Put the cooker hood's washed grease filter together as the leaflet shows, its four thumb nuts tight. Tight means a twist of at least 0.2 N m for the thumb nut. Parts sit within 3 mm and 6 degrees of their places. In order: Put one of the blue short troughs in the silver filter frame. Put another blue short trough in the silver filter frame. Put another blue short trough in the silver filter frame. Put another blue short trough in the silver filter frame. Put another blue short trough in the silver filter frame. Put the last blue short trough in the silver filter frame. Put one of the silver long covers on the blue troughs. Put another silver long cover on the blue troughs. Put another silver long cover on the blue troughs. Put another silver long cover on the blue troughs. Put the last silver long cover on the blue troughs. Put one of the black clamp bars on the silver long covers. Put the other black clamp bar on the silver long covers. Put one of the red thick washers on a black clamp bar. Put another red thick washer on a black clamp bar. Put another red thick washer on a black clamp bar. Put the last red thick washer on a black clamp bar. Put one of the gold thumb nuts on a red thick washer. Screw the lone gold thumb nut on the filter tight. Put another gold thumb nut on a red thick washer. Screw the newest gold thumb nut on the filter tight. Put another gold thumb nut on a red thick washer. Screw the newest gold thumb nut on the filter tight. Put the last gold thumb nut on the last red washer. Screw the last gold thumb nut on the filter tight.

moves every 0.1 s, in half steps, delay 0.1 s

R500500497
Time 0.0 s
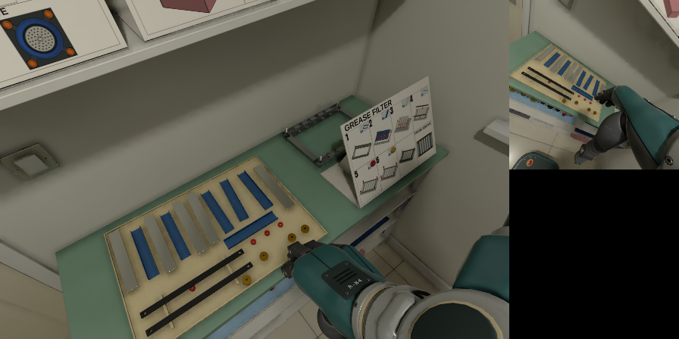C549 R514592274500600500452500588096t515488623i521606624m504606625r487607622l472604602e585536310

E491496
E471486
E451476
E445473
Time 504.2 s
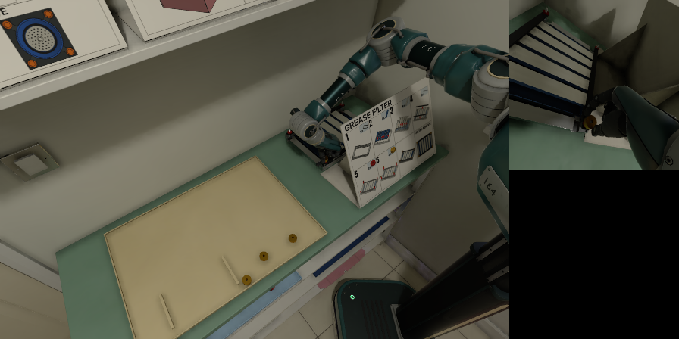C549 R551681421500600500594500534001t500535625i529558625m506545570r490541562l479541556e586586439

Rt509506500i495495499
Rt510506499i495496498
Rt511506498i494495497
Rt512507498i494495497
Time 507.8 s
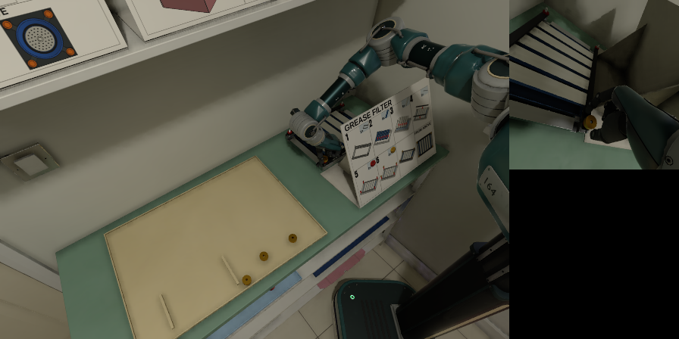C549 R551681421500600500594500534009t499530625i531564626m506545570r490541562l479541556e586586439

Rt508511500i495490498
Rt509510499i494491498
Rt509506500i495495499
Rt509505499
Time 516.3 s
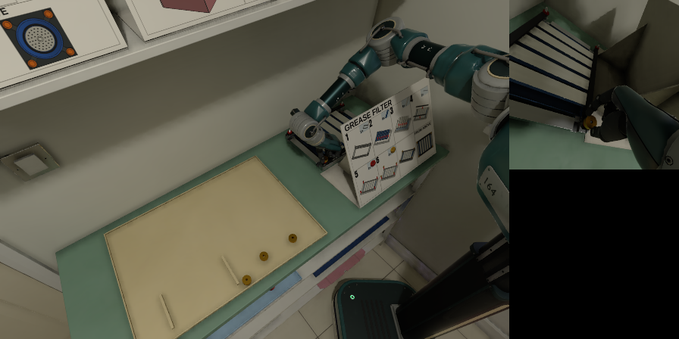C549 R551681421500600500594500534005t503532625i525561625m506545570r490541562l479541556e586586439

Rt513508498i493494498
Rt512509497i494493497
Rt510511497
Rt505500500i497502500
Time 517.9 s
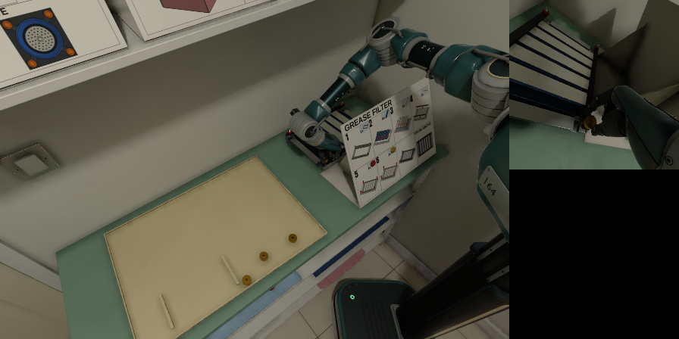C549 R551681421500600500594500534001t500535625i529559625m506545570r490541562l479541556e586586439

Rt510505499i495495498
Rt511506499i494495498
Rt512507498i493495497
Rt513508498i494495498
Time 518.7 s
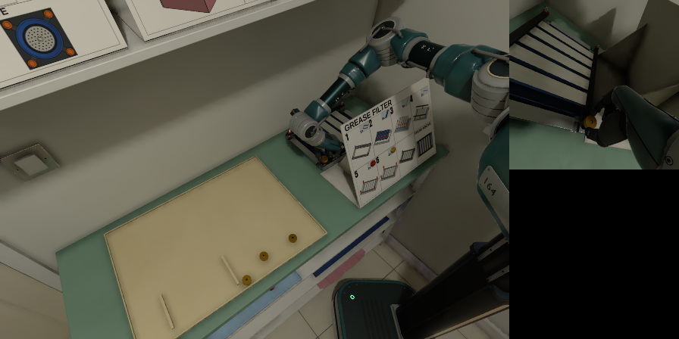C549 R551681421500600500594500534011t513529625i516565625m506545570r490541562l479541556e586586439

Rt502496500i498506500
Rt499496500i500505500
Rt492498500i506502500
Rt486503500i513497500
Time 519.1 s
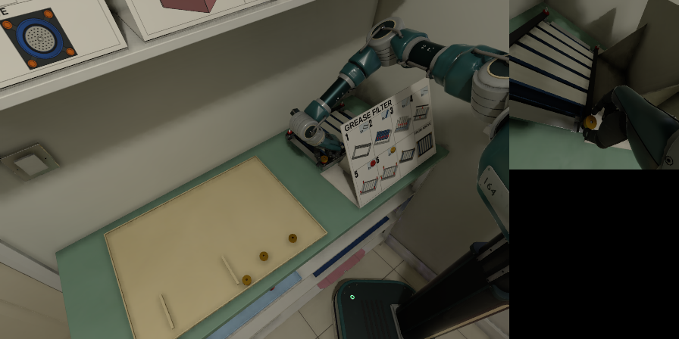C549 R551681421500600500594500534017t515525625i515570625m506545570r490541562l479541556e586586439

Rt484507500i515493500
Rt489509499i510492500
Rt498510499i503492499
Rt505511499i496490498
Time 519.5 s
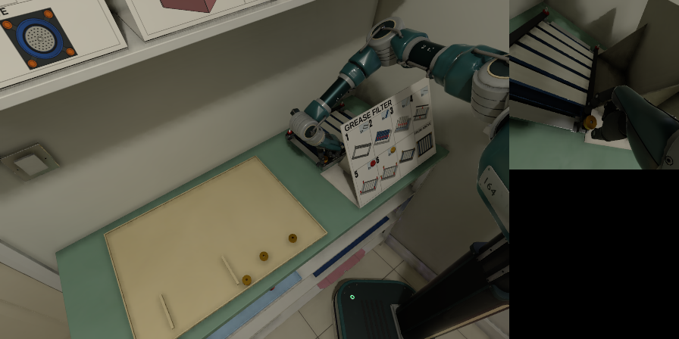C549 R551681421500600500594500534007t498532625i531563626m506545570r490541562l479541556e586586439

Rt509510500i494490498
Rt509507501i495494499
Rt509506500
Rt510506499i495495498
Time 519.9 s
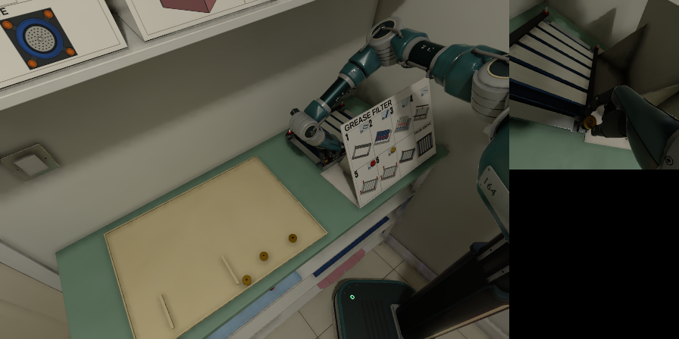C549 R551681421500600500594500534002t501534625i528559626m506545570r490541562l479541556e586586439

Rt511506498i495495497
Rt512506498i493495497
Rt513507498i494495497
Rt513508498i494494498
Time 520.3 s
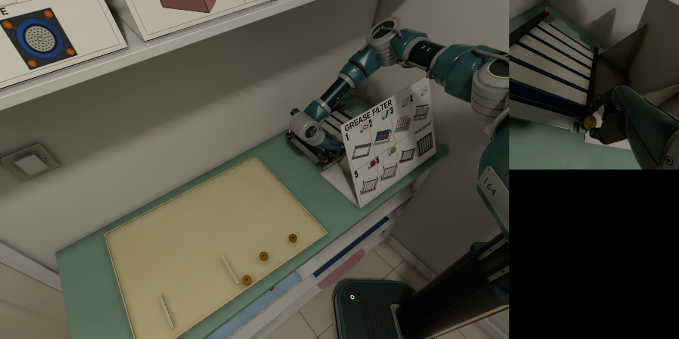C549 R551681421500600500594500534008t505531625i523562625m506545570r490541562l479541556e586586439

Rt512510498i495492498
Rt510511497
Rt505500500i497502500
Rt502497500i498505500
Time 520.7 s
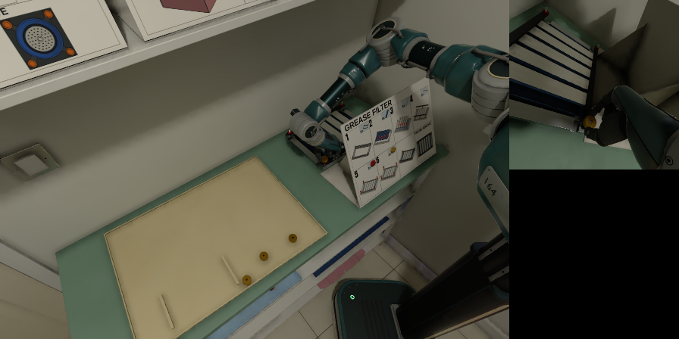C549 R551681421500600500594500534011t514529625i516565626m506545570r490541562l479541556e586586439

Rt501496500i499505500
Rt497498500i504503500
Rt489501500i511499500
Rt484506500i515494500
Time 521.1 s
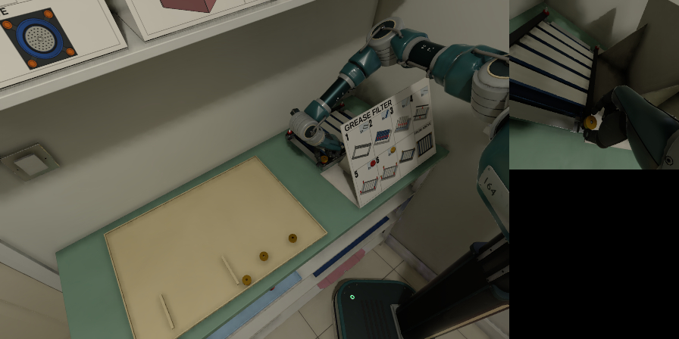C549 R551681422500600500594500534017t513525625i517570626m506545570r490541562l479541556e586586439

Rt486508499i514492500
Rt494509499i506492499
Rt503510499i498491498
Rt508511499i493490497
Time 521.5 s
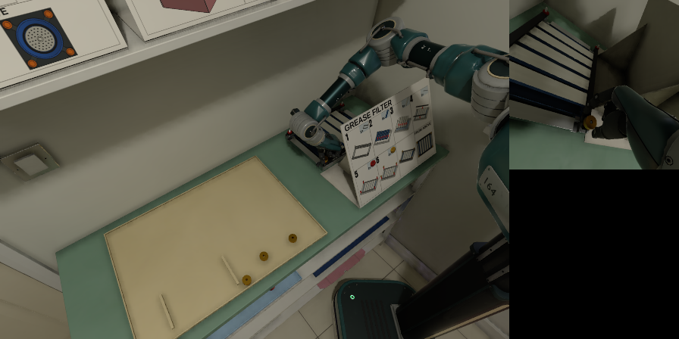C549 R551681421500600500594500534004t498533625i532561626m506545570r490541562l479541556e586586439

Rt510507500
Ri496495499
Rt510505500i496495499
Rt510505499i495496498
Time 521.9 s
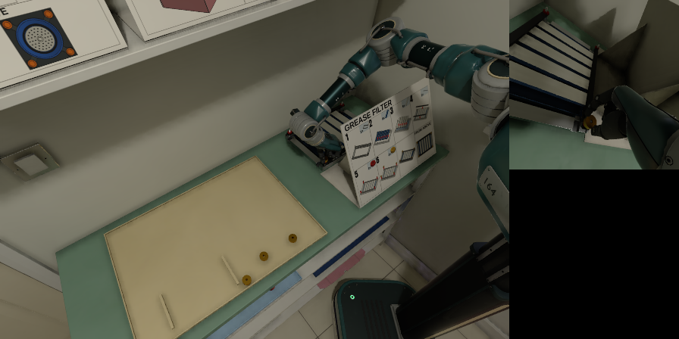C549 R551681421500600500594500534002t501535625i528559625m506545570r490541562l479541556e586586439

Rt511506498i494496497
Rt512507498i494495498
Rt512508498i494495498
Rt511509498i494494498
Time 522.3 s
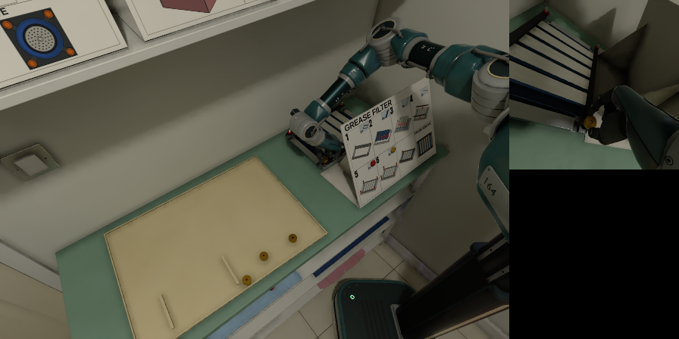C549 R551681421500600500594500534008t507531625i522563625m506545570r490541562l479541556e586586439

Rt510510497
Rt505500499i496502500
Rt504497499i498504500
Rt503496500i499506500
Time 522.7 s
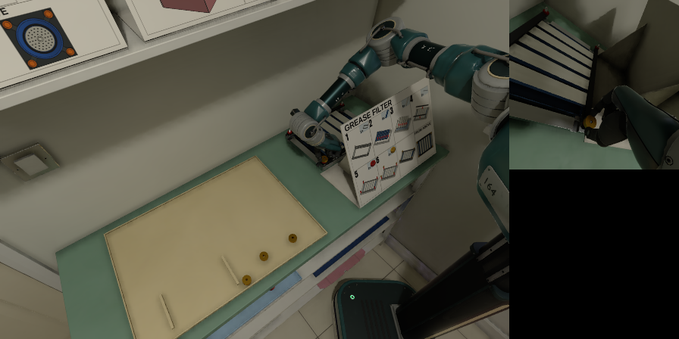C549 R551681421500600500594500534012t514528625i515565625m506545570r490541562l479541556e586586439

Rt499497500i502504500
Rt491499500i508501500
Rt485504500i514496500
Rt484508500i514493500
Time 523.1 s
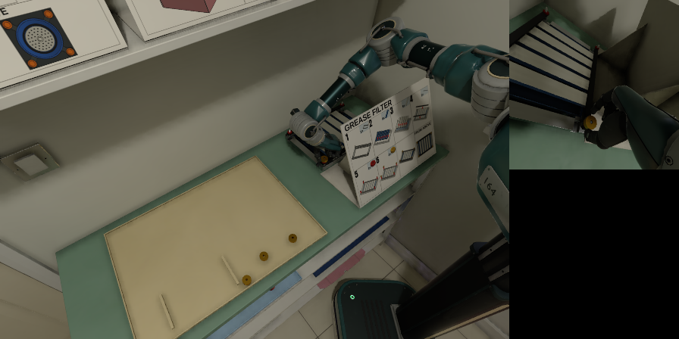C549 R551681422500600500594500534017t510525625i520569626m506545570r490541562l479541556e586586439

Rt491509500i509492500
Rt500510500i501491499
Rt507511499i496490498
Rt509510499i494490497
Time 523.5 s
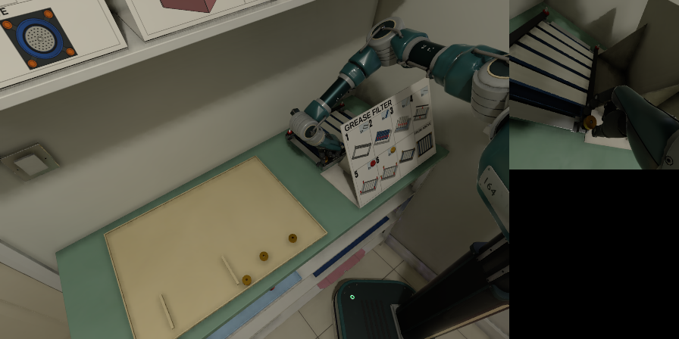C549 R551681421500600500594500534002t499535625i531559625m506545570r490541562l479541556e586586439

Rt509506500i496495499
Rt509505500i495495499
Rt510505499i495496498
Rt511505499i494496498
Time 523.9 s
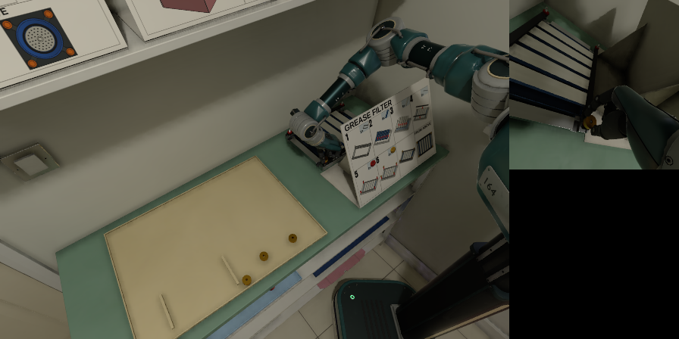C549 R551681421500600500594500534002t502534625i527559626m506545570r490541562l479541556e586586439

Rt511506498i493496497
Rt512507498i493495498
Rt512508497i494494497
Rt511510497i495493498
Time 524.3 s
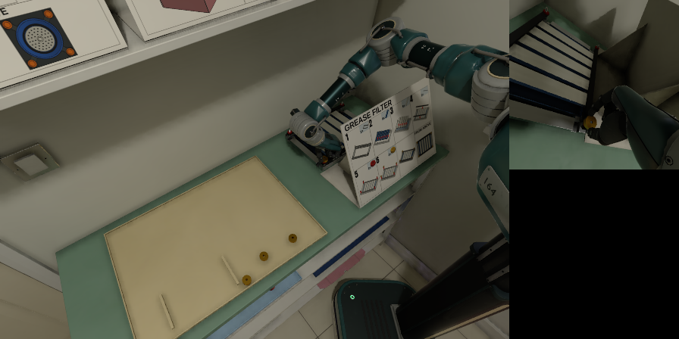C549 R551681421500600500594500534009t508530625i520563626m506545570r490541562l479541556e586586439

Rt509511497
Rt504499500i498503500
Rt503496500i499506500
Rt500496500i500505500
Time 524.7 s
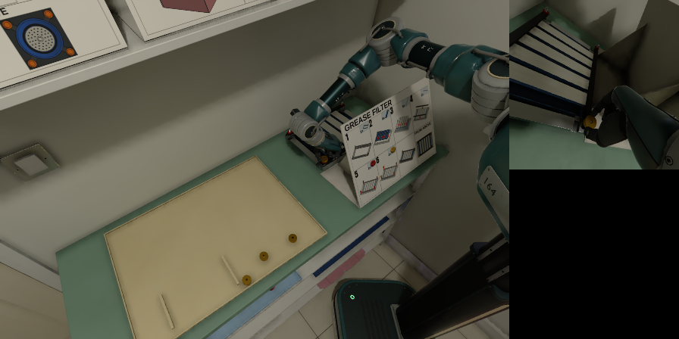C549 R551681421500600500594500534012t515528625i515566626m506545570r490541562l479541556e586586439

Rt494498500i505503500
R502500498t487502500i512498500
Rt484507500i515494500
Rt488509499i512492500
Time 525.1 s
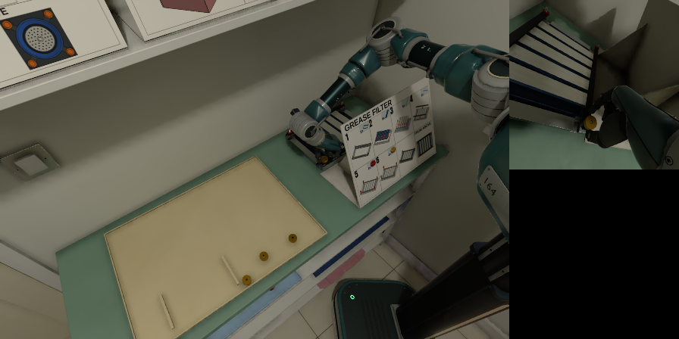C549 R551681422500600500594500534016t507526625i523569626m506545570r490541562l479541556e586586439

Rt496509499i504492499
Rt504510499i497490498
Rt508510500i494489498
Rt509507500i495493499
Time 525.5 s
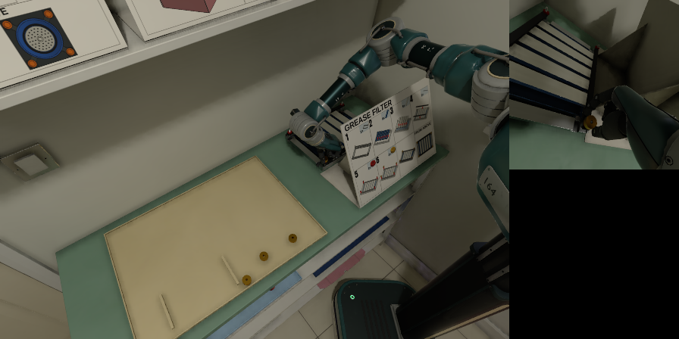C549 R551681421500600500594500534002t500535625i529558625m506545570r490541562l479541556e586586439

Rt509506500
Rt509506499i495495498
Rt510506499i494496498
Rt512506498i494496497
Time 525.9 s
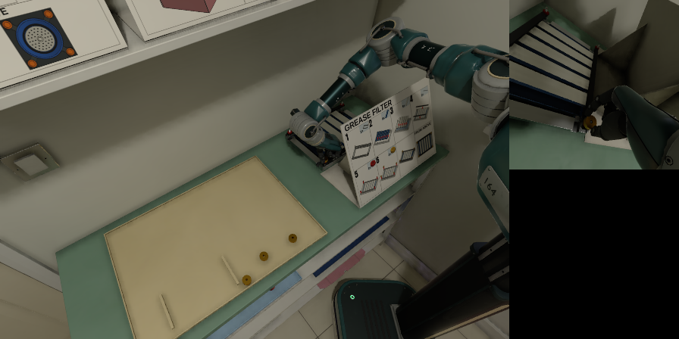C549 R551681421500600500594500534003t502533625i527559626m506545570r490541562l479541556e586586439

Rt513507498i494495497
Rt513508497i494494497
Rt512510498i494493498
Rt510511497
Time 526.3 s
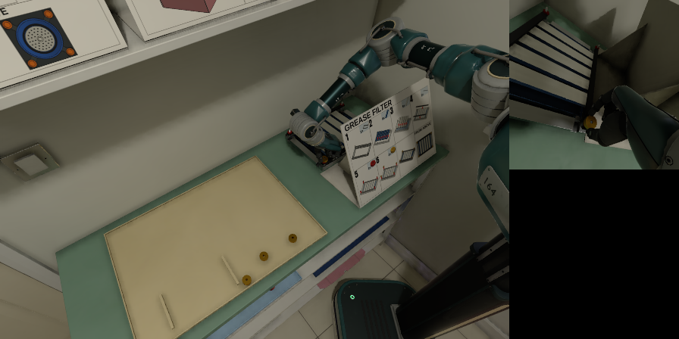C549 R551681421500600500594500534010t510529625i519564625m506545570r490541562l479541556e586586439

Rt505500500i497502500
Rt503497500i498504500
Rt502496500i499505500
Rt498497500i503504500
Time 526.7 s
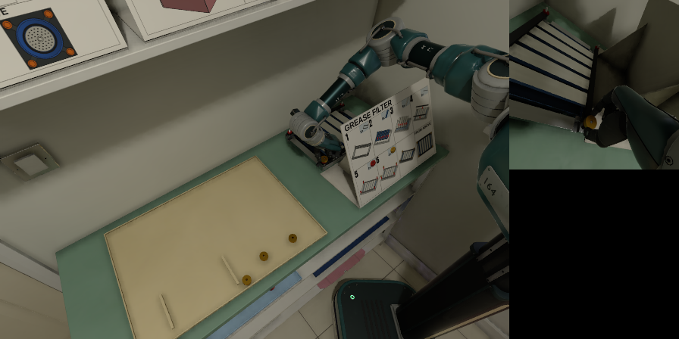C549 R551681422500600500594500534014t515527625i515567626m506545570r490541562l479541556e586586439

Rt490500500i510501500
Rt484505500i514495500
Rt484509499i514492500
Rt492509499i507492499
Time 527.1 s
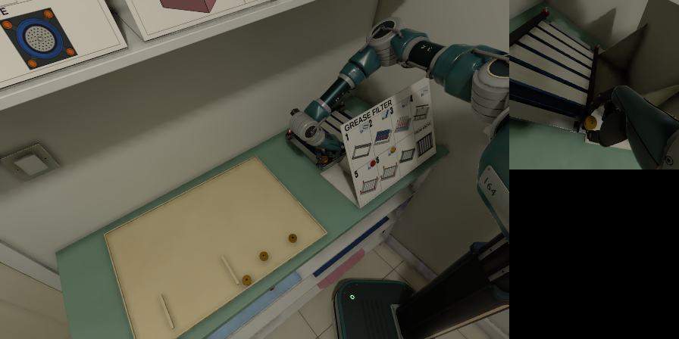C549 R551681422500600500594500534014t503527625i527567626m506545570r490541562l479541556e586586439

Rt501510500i500491499
Rt508510500i495490498
Rt509510500i494490498
Rt509506500i495495499
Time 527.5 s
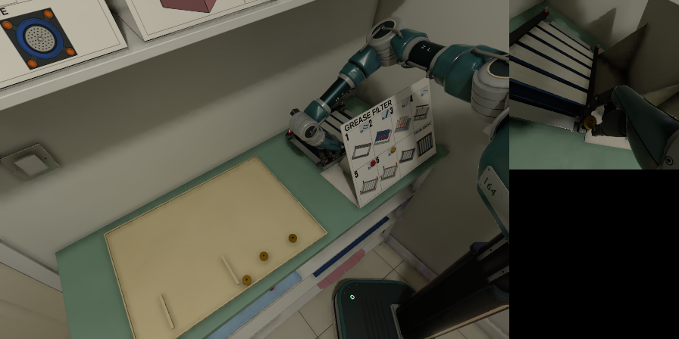C549 R551681421500600500594500534001t500535625i529558625m506545570r490541562l479541556e586586439

Rt509506499i495495498
Rt510505499i495495498
Rt511506498i494496497
Rt513507498i494495497
